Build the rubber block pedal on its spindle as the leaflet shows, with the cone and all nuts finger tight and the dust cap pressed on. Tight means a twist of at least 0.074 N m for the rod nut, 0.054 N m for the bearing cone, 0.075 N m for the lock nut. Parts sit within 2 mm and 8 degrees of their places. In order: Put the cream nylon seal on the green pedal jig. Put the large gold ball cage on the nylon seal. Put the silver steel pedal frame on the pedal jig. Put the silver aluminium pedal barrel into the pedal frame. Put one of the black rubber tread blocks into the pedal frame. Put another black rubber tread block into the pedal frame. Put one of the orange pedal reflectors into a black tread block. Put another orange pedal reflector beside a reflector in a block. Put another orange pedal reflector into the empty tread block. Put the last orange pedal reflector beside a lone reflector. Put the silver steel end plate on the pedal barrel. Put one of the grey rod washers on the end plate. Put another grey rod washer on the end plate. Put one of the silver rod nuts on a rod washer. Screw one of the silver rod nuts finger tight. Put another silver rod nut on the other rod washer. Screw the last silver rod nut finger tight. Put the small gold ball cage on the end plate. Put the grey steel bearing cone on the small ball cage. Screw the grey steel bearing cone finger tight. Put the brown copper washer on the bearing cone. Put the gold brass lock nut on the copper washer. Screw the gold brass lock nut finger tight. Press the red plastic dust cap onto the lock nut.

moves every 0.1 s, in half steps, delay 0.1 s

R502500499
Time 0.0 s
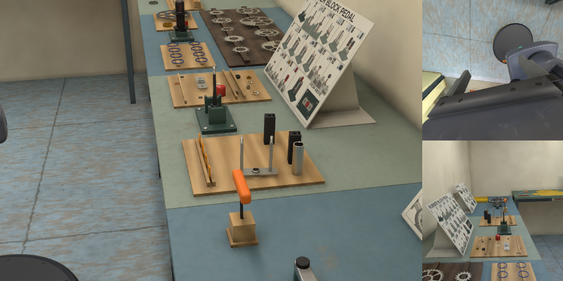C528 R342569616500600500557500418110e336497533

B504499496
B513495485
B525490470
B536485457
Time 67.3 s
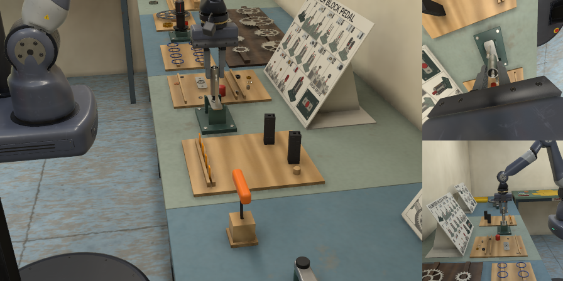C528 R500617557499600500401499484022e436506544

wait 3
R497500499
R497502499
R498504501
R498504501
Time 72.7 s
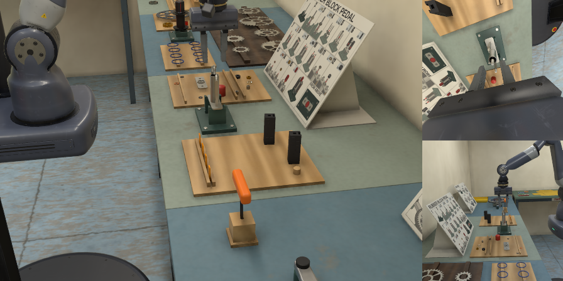C528 R500606557500600500401500484034e430503543

hold
hold
hold
hold
R504500495500492500500
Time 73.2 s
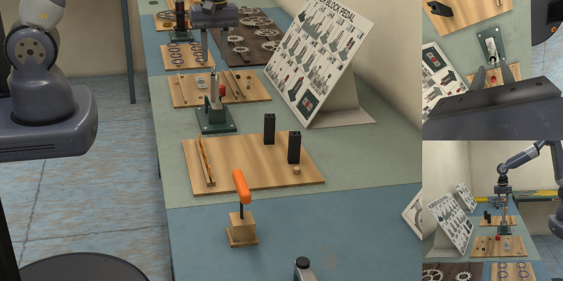C528 R500606557500600500401500484034e429503543

R509500489500486500500
R517500482500482500500
R519500478500476500500
R522500471500472500500
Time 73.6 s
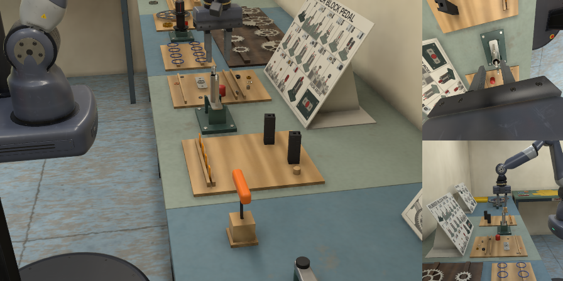C528 R503606555500600500404500473034e431503543

R522500468500470500500
R525500469500468500500
R524500472499468498500
R524500472499468498500
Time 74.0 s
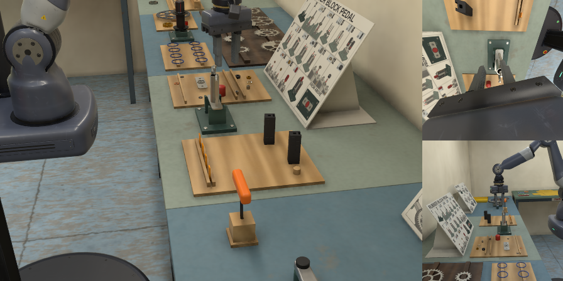C528 R508606548500600500413500451034e435505541

R524500472500468500500
R526500470500468500500
R526498470500468500500
R524500472500468500500
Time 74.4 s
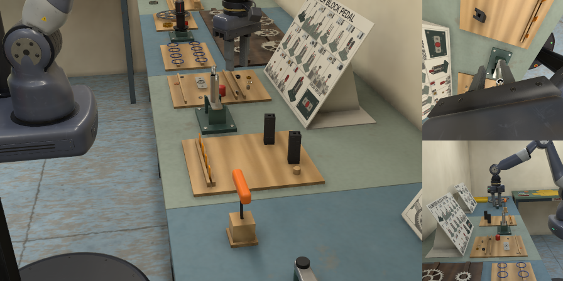C528 R514606542500600500427500431034e439507539

R523504470500468500500
R523508470499468498500
R522512471499468498500
R524516474500470500500
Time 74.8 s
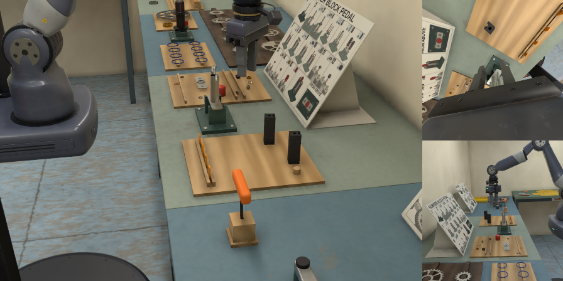C528 R519608536500600500447500416034e444510537

R525520476500470500503
R524522474500468500500
R522522476500468500496
R522522476500468500500
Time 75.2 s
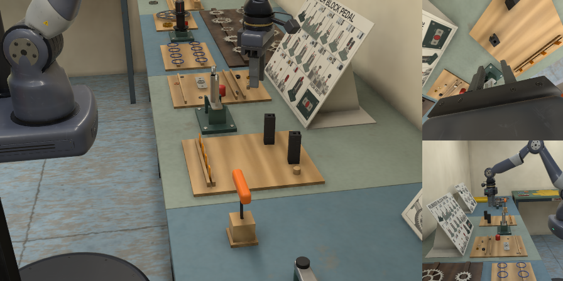C528 R525612530499600500469500405037e450514534

R522522476499468498500
R522524478499470498500
R519526482500474500500
R514530486500482500500
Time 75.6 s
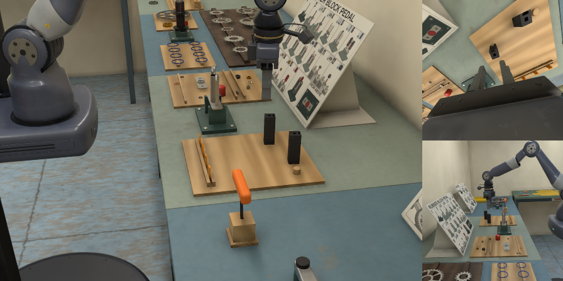C528 R530618525500600500492500400033e455518532

R507534488500488500500
R501528494
R499522498
hold
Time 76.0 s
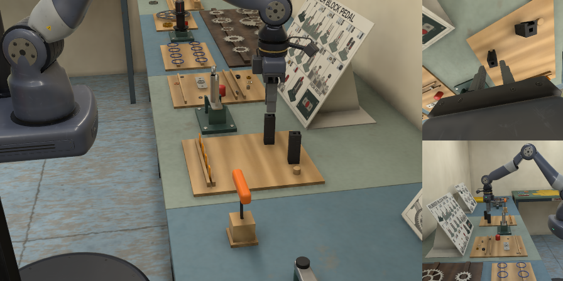C528 R532624523499600500499500400033e460522531

R498502501
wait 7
R497498499
hold
hold
R497502499
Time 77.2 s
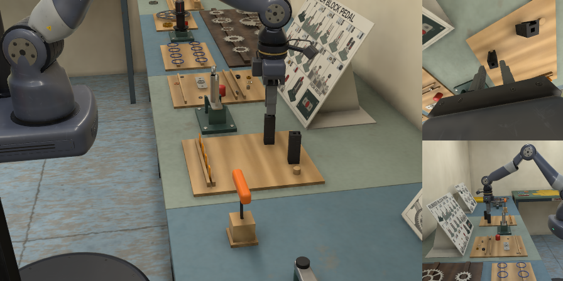C528 R532625524499600500499500400033e460523531

R496508501502500499503
R494514499
R496516498500500500496
R499518498
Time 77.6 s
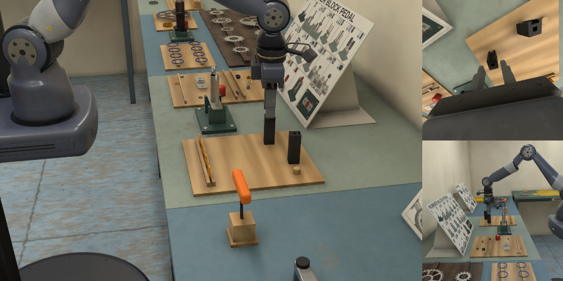C528 R531628523500600501499501400035e460523530

R499520498
R497520499
R496518498
R497514499
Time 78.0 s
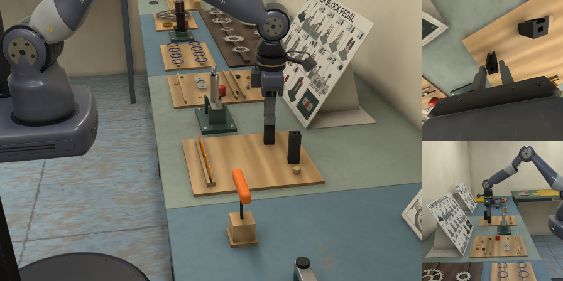C528 R531632523499600500499500400031e462525530

R498510501
R498506501
R497504499
R497502499
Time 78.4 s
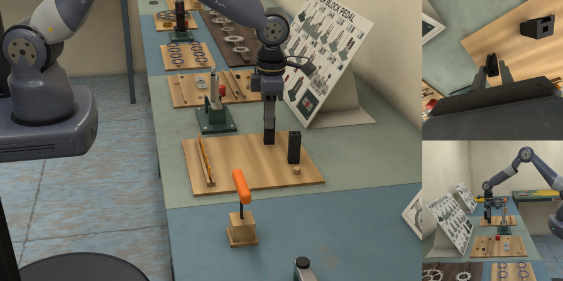C528 R531635523499600500499500400031e463526530

hold
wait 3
R497498499499500498496
hold
R498498501500500500496
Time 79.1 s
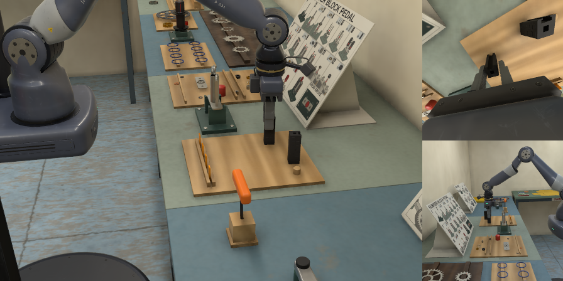C528 R531635523500600500499500400029e463526530

R500498500500500500496
R499500498500500500496
R497500499500500500496
hold
R497500499500500500496
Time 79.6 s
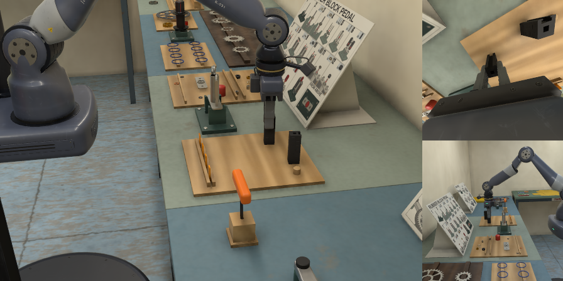C528 R531635523500600500499500400021e463526530

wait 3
R497500499500500500505
hold
hold
R497494499
R497486499
R499472498
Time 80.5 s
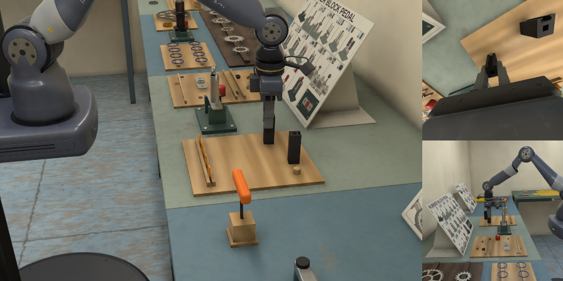C528 R531634523500600500499500400021e463526530

R498460497
R498446497
R496434498
R492428503500506500500
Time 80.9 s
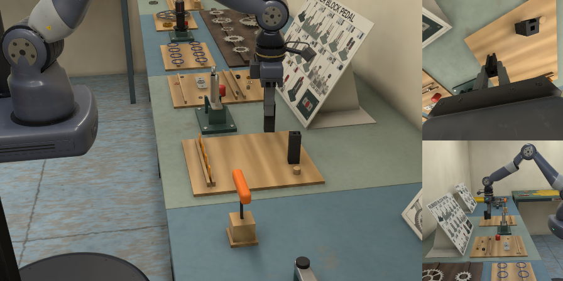C528 R531625523500600500499500400021e460522530

R488426508500516500500
R484440516500526500500
R477460520501530502500
R474472522501532502500
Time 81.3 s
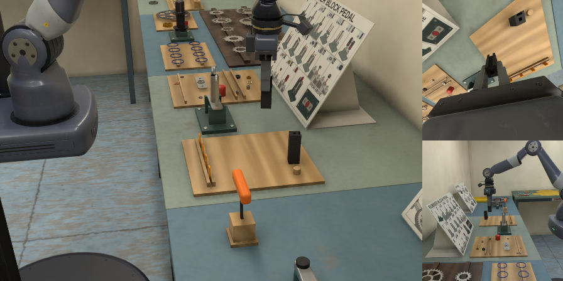C528 R528611525500600500485500401021e453516532

R473476521500534500500
R473480521500534500500
R473480521500534500500
R473480518500534500500
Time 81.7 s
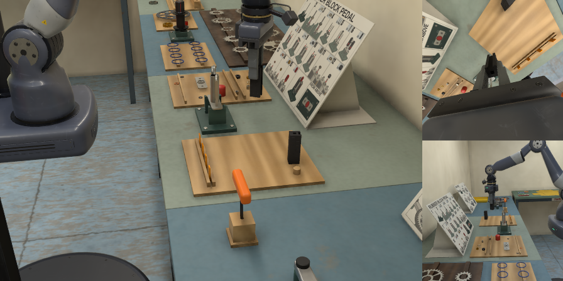C528 R523606530500600500460500408021e447512534

R472480516500534500500
R473480518500532500500
R476480518500532500500
R477482520500534500500
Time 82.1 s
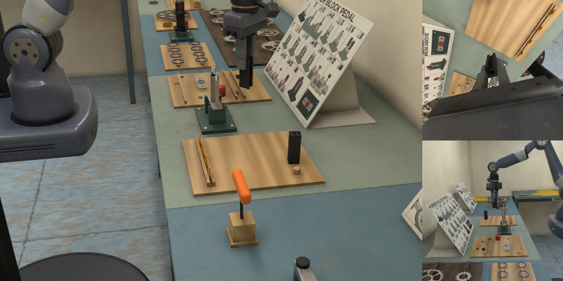C528 R517602534500600500438500421021e441508536

R476482521501534502500
R476478521502532499500
R475478520500532500500
R475480520500534500500
